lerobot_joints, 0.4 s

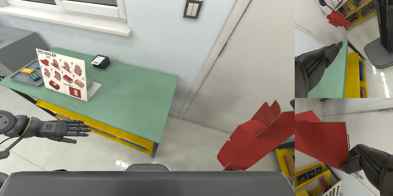R joints 77 110 -82 119 54 -74 -7, 311 -604 1080, -32 -69 -65, 90 0 -44, 0, tips 13 33 104, 18 42 105, 3 43 105, -10 41 100, -23 41 91. L joints 69 112 -92 136 112 -51 -67, 250 325 994, -1 6 -100, -24 97 7, 25, tips 47 -87 62, 23 -120 81, 4 -129 86, -15 -121 82, -33 -103 72. Torso joints 795. Base. Head 0 54. Camera 123 -1 1456, 58 0 -81, 0 -100 0
{"right_j1.pos": 76.8, "right_j2.pos": 110.3, "right_j3.pos": -82.3, "right_j4.pos": 119.1, "right_j5.pos": 53.8, "right_j6.pos": -73.8, "right_j7.pos": -7.0, "right_grip.pos": 0, "right_thumb_x.pos": 12.7, "right_thumb_y.pos": 32.5, "right_thumb_z.pos": 103.9, "right_index_x.pos": 17.5, "right_index_y.pos": 42.0, "right_index_z.pos": 104.6, "right_middle_x.pos": 3.3, "right_middle_y.pos": 42.9, "right_middle_z.pos": 104.9, "right_ring_x.pos": -10.0, "right_ring_y.pos": 40.9, "right_ring_z.pos": 100.2, "right_little_x.pos": -23.2, "right_little_y.pos": 40.6, "right_little_z.pos": 91.4, "left_j1.pos": 68.5, "left_j2.pos": 112.1, "left_j3.pos": -92.3, "left_j4.pos": 136.5, "left_j5.pos": 111.7, "left_j6.pos": -50.9, "left_j7.pos": -67.1, "left_grip.pos": 31, "left_thumb_x.pos": 46.6, "left_thumb_y.pos": -87.3, "left_thumb_z.pos": 62.3, "left_index_x.pos": 22.7, "left_index_y.pos": -120.1, "left_index_z.pos": 81.2, "left_middle_x.pos": 3.6, "left_middle_y.pos": -128.9, "left_middle_z.pos": 86.0, "left_ring_x.pos": -14.6, "left_ring_y.pos": -121.3, "left_ring_z.pos": 82.1, "left_little_x.pos": -33.2, "left_little_y.pos": -102.9, "left_little_z.pos": 71.7, "t1.pos": 795.4, "forward.pos": 0.0, "left.pos": 0.0, "turn_left.pos": 0.0, "pan.pos": -0.1, "tilt.pos": 54.3}

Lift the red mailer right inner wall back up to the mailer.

{"right_j1.pos": 72.2, "right_j2.pos": 112.7, "right_j3.pos": -73.0, "right_j4.pos": 121.9, "right_j5.pos": 58.0, "right_j6.pos": -72.6, "right_j7.pos": -7.3, "right_grip.pos": 0, "right_thumb_x.pos": 15.1, "right_thumb_y.pos": 64.8, "right_thumb_z.pos": 85.8, "right_index_x.pos": 15.9, "right_index_y.pos": 20.6, "right_index_z.pos": 91.6, "right_middle_x.pos": 3.5, "right_middle_y.pos": 40.8, "right_middle_z.pos": 104.1, "right_ring_x.pos": -9.7, "right_ring_y.pos": 37.4, "right_ring_z.pos": 98.4, "right_little_x.pos": -23.1, "right_little_y.pos": 40.6, "right_little_z.pos": 91.4, "left_j1.pos": 67.6, "left_j2.pos": 113.2, "left_j3.pos": -91.2, "left_j4.pos": 136.5, "left_j5.pos": 112.5, "left_j6.pos": -51.4, "left_j7.pos": -67.9, "left_grip.pos": 31, "left_thumb_x.pos": 46.8, "left_thumb_y.pos": -87.5, "left_thumb_z.pos": 62.3, "left_index_x.pos": 22.3, "left_index_y.pos": -121.0, "left_index_z.pos": 80.9, "left_middle_x.pos": 3.6, "left_middle_y.pos": -129.8, "left_middle_z.pos": 85.2, "left_ring_x.pos": -14.6, "left_ring_y.pos": -121.3, "left_ring_z.pos": 82.0, "left_little_x.pos": -33.2, "left_little_y.pos": -102.9, "left_little_z.pos": 71.6, "t1.pos": 793.0, "forward.pos": 0.0, "left.pos": 0.0, "turn_left.pos": 0.0, "pan.pos": -0.2, "tilt.pos": 54.3}
